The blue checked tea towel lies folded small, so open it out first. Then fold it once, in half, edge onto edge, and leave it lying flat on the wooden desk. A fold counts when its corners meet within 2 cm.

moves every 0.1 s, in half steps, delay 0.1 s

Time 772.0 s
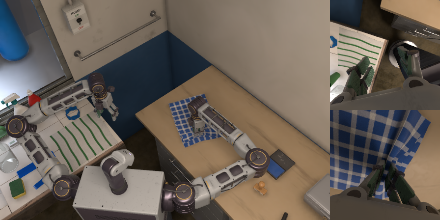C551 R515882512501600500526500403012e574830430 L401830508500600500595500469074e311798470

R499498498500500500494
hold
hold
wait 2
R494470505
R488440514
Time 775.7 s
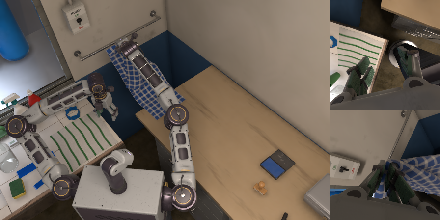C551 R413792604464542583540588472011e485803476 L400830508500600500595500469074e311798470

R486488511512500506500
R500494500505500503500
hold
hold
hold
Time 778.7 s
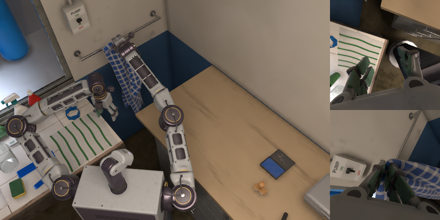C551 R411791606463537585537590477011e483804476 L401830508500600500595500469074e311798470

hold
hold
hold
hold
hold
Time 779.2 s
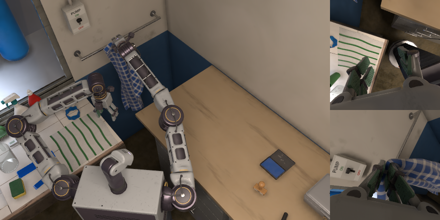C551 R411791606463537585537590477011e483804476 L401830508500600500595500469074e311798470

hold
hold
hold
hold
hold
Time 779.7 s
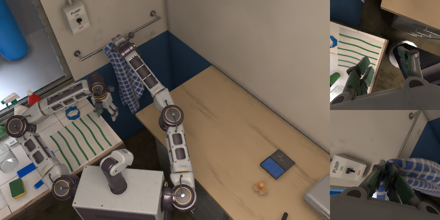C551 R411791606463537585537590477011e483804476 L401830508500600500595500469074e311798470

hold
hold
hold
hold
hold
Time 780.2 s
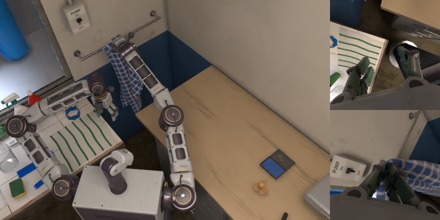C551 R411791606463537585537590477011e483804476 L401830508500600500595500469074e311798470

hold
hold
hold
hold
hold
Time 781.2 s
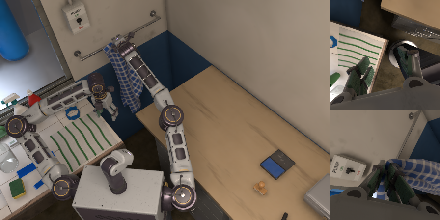C551 R411791606463537585537590477011e483804476 L401830508500600500595500469074e311798470

hold
hold
hold
hold
hold
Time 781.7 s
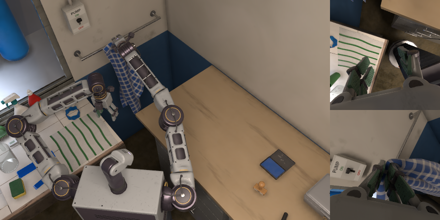C551 R411791606463537585537590477011e483804476 L401830508500600500595500469074e311798470

hold
hold
hold
hold
hold
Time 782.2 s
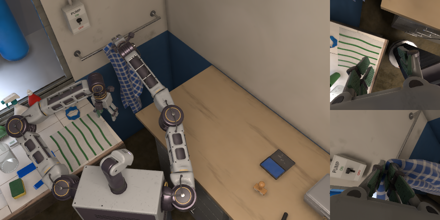C551 R411791606463537585537590477011e483804476 L401830508500600500595500469074e311798470

hold
hold
hold
hold
hold
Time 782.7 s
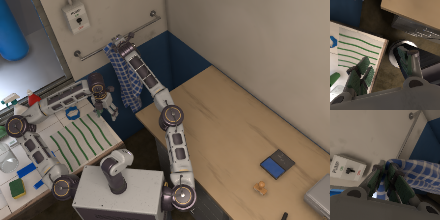C551 R411791606463537585537590477011e483804476 L401830508500600500595500469074e311798470

hold
hold
hold
hold
hold
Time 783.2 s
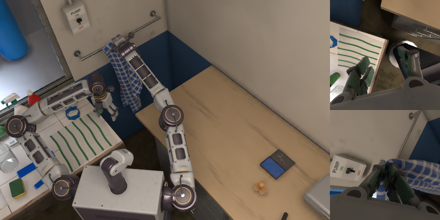C551 R411791606463537585537590477011e483804476 L401830508500600500595500469074e311798470

hold
hold
hold
hold
hold
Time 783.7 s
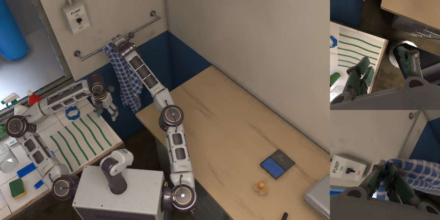C551 R411791606463537585537590477011e483804476 L401830508500600500595500469074e311798470

hold
R523504484491500495500e506492498
R546512474480500491500e519488498
R563518467473500489500e523488500
R568522463467500485500
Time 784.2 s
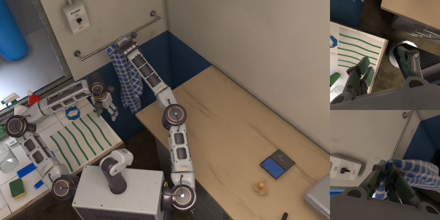C551 R419794602466550580542584466011e489802476 L401830508500600500595500469074e311798470

R572522462466502484500
R573524459463502483500
R573526459463500483500
R575526455463500483500
R579528452465502482500
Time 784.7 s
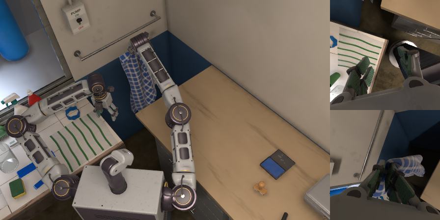C551 R438801593476577559553561442011e491798475 L401830508500600500595500469074e311798470

R581530445465502482500
R585534437466502484500
R587538433466502484500e546504499
R587540430468502482500
R583540428469500484500
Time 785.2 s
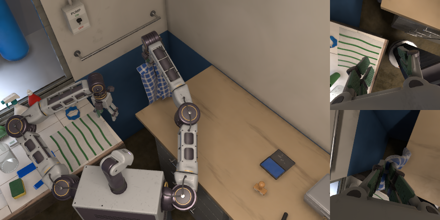C551 R461812577492594534560532426011e505799475 L401830508500600500595500469074e311798470

R578540427473500486500
R578540427474502487500
R576538426480502491500e577522484
R572538424485502494500e587522474
R571536422487500497500
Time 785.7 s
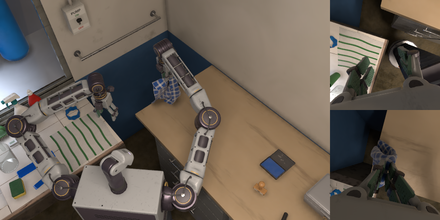C551 R481823558502599516561511422011e529806470 L401830508500600500595500469074e311798470

R571534420489500499500e587518458
R571532420492502499500e587510448
R571532420493502501500e584500438
R570534418493500501500e578508434
R568530419493500501500e571520435
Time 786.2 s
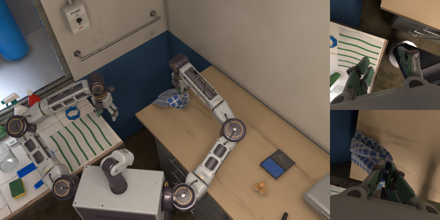C551 R500833537503599510561506421011e554809453 L401830508500600500595500469074e311799470

R568532419493500501500e565526435
R567530418494500502500
R569528416494500502500
R569528416493500501500
R566530416491500502500
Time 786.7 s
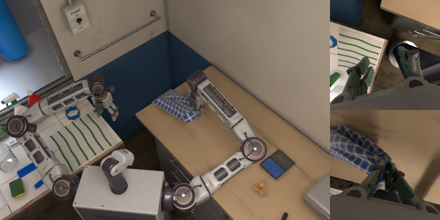C551 R519842515501600506561504421011e572816432 L401830508500600500595500469074e311798470

R565528415491500502500
R565526415491500502500
R563524413488500502500
R563520413486500501500
R562518411484500503500
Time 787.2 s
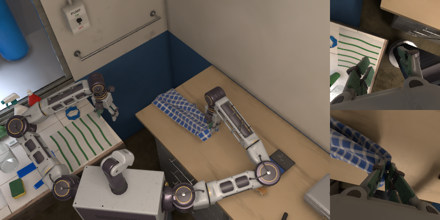C551 R537850491499600497561498421011e581823407 L401830508500600500595500469074e311798470

R561516410483500504500
R558514412481500505500
R541508439485500504500
R521504468491500502500
R511502481494500499500
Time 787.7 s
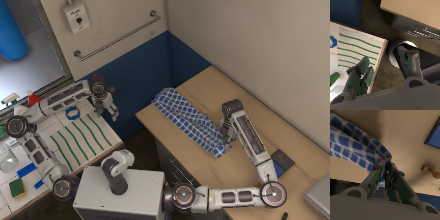C551 R550855473495599484561490422011e582827391 L401830508500600500595500469074e311798470

R509502485496500498500
R507502484497500500500
R509502482496500501500
R509502482496500501500
R509502482496500501500
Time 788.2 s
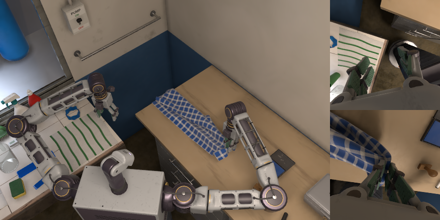C551 R553856469495598480561488422011e582827387 L401830508500600500595500469074e311798470

R509504482
R509504482497500500500
R509504482496500501500e498490488 Le504500502
R520530489
R535568495496500501500
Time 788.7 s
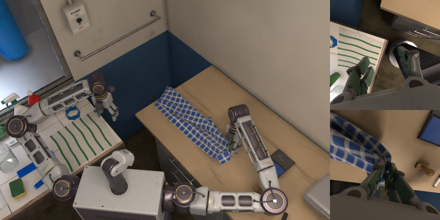C551 R556859466494597478562486422011e582827383 L401830508500600500595500469074e311798470

R549594507500500500500
R554600523506500498500
R536562525521500494500
R515530519532498489500
R506512508531500491500
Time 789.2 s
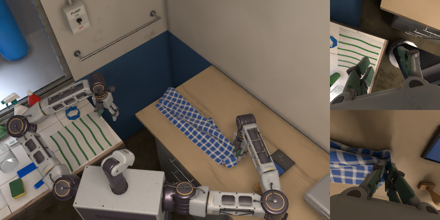C551 R567879471497599489561493421011e581825377 L402830508500600500595500469074e311798470

R503504503523500494500
R500502503513500497500
hold
hold
hold
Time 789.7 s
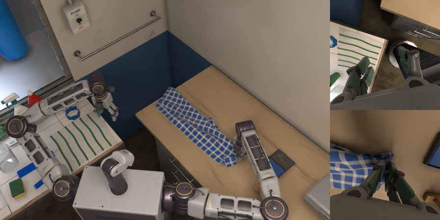C551 R567880472500600500561500421011e580824372 L401830508500600500595500469074e311798470

hold
hold
hold
R496494501
R494494502
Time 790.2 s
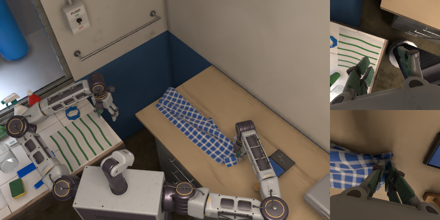C551 R567880472500600500561500421011e580824372 L401830508500600500595500469074e311798470

hold
hold
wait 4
R499498498
R499500498
R497502497
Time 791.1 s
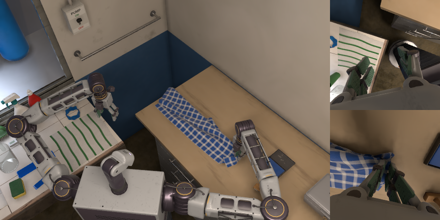C551 R567880472500600500561500421011e580824372 L401830508500600500595500469074e311798470

R497502497
R499502498
R499502498
R497504500
R496504498
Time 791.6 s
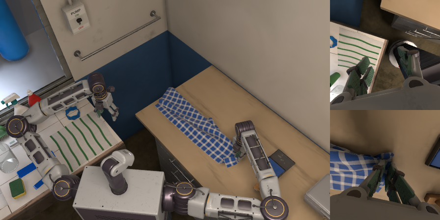C551 R567882472500600500561500421011e580824372 L401830508500600500595500469074e311798470

R497502497
R497502497
R499502498
R499502498
R499496498
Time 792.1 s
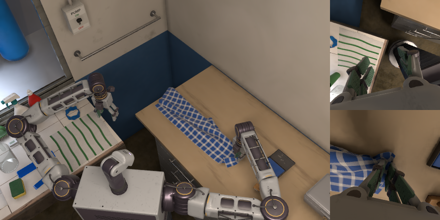C551 R567883472500600500561500421011e580824372 L401830508500600500595500469074e311798470

hold
hold
hold
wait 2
R501496494502500499510 L514500512500504500497
R506496488502500499533 L534502526500508500496
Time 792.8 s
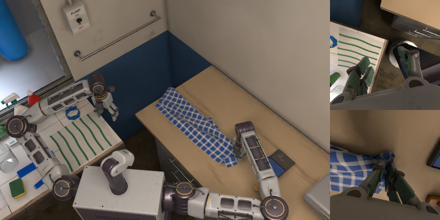C551 R567883472500600500561500421012e579823372 L402830508500600500595500469074e313798471

R512498483 L554506541500514500500
R514498479500500500540 L568510553500518500500
R515500477500500500525 L579514560502520499500
R514502479500500500522 L580520561502520499500e586494543
R509494482 L577526561502520499500
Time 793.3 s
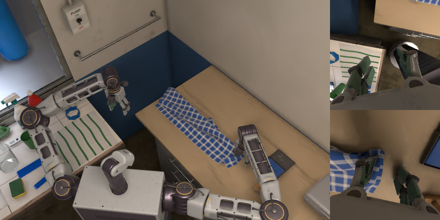C551 R571883467500600500561500421072e578821366 L420834523500600499589500455070e332797483

R503480487 L577532561502520499500
R499454493 L576542559502520499500
R492434493 L575548558503520497500
R474430487 L572550558503518497500
R457436478500500500493 L570552554504518499500
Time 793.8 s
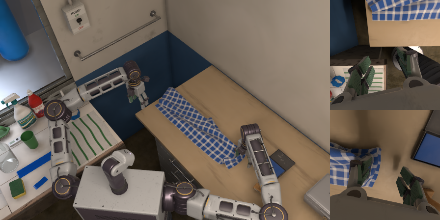C551 R571873465500600501561500421076e577820363 L442845540500600499579500439070e357802492

R435442470 L567556551504518499500
R421448463498500501491e498506491 L562554548502516499500
R431458468 L546542538502512499500
R452472479 L532528523503508497500
R473486489 L514514512
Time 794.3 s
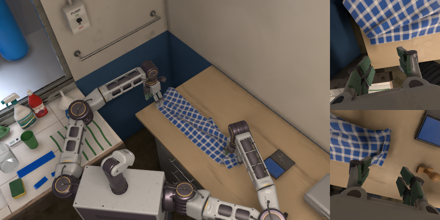C551 R554860457501600501561500421076e576821360 L458859552499600499570500428070e377809494

R488494494
hold
hold
hold
hold
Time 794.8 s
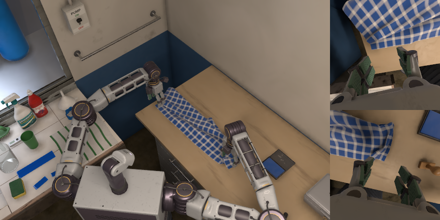C551 R552859456500600500561500421067e576821360 L460860553500600500569500428070e377810494

hold
hold
R497496500 L496496498
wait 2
R499498498
hold
R496500501503498500495 L499500498500500500494
R483516517507496505500 L502520506500500503500
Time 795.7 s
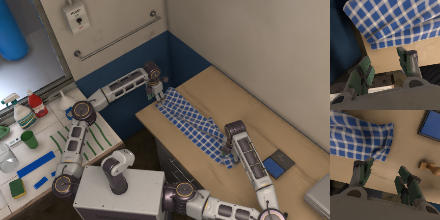C551 R552859457500600500561500421067e576821360 L459860554500600500569500428070e377810494

R469536532510494512493 L507544512498500504489
R466562538511494514500 L508568514
R471578534512494511500 L507582512498500501500
R481570518508496507500 L502572506
R491548502 L500548500501502502500
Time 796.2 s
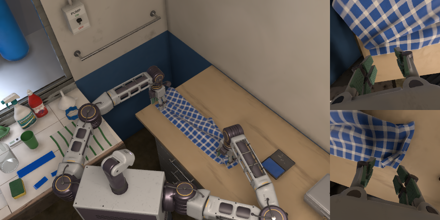C551 R545875465490599508565513425058e577821363 L462877557498600498569500428058e384819495

R496524495503500500500 L497520497
hold
L496496498
hold
hold
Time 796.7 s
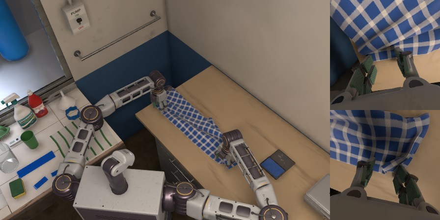C551 R545880465489599509565514425058e576820362 L462882557497600499568501427058e384820495

hold
R499498498 L496498495
R499500498 L495500494
R497502497 L495500494
R496502498 L497502497
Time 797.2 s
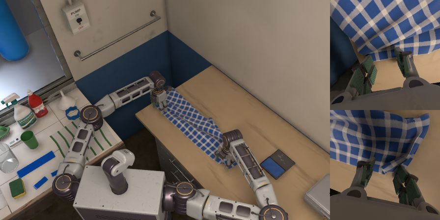C551 R545880465489599510565514425058e576820362 L461882557497600499568501427058e383820495

R497502497 L499502498
R499502498 L497504497
R499502498 L497502497
R497502497 L497502497
R497502497 L497502497
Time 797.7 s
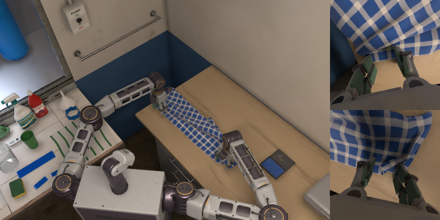C551 R545882465489599509565514425058e576820362 L462884557497600499568501427058e383821495

R499496498 L497496497
hold
hold
R496498498
hold
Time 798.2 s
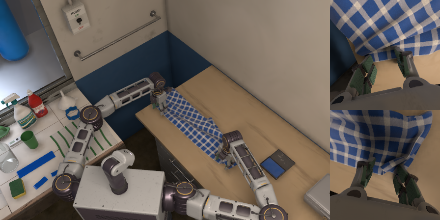C551 R545882465490599509565514425058e576820362 L462884556497600499568501427058e383821495

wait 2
L496498498
L496502498
L496504498
L499502498
L499502498
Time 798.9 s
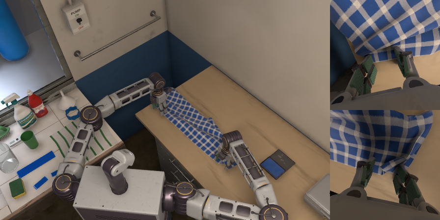C551 R545882465490599509565514425058e576820362 L461885557497600499568501427058e383822495

L497496497
hold
hold
hold
hold
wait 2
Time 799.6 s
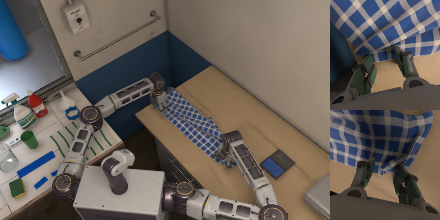C551 R545882465490599509565514425058e576820362 L461885557497600499568501427058e383822495

R499498496
R506498485
R511498473
R514498463
R516498459
R517498458
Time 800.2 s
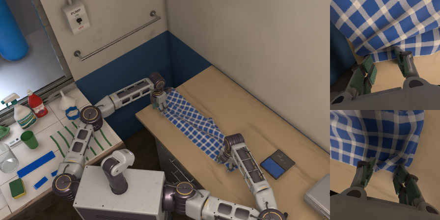C551 R548882459490599510565514425058e572817353 L461885556497600499568501427058e383821495

R515498462498502501500
R513500472493504498500
R509500480491504495500
R504500489
R499498496499500498500
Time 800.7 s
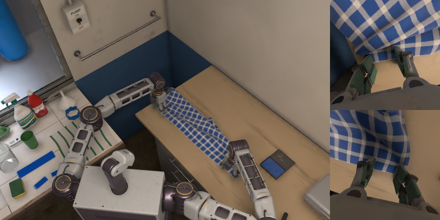C551 R552883451492599506563510423058e569815348 L461885557497600499568501427058e383822495

hold
R499498498
hold
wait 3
R497502500492500493500 L496500498499498498500
R496504501486500488488 L497500497499498498489
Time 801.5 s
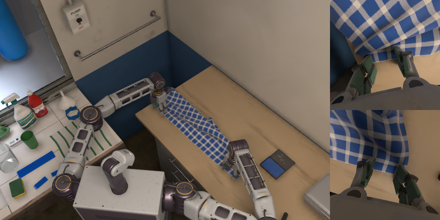C551 R552883451493600505563508423058e570815350 L461885556497600498569501427058e383822495

R494502505488500492500 L502498496
R491498508496500498478 L504498492500500500490
R491498508 L506498488500500500490
R492500506500500500490 L504498486500500500490
R492500506500500500490 L506500488500500500490
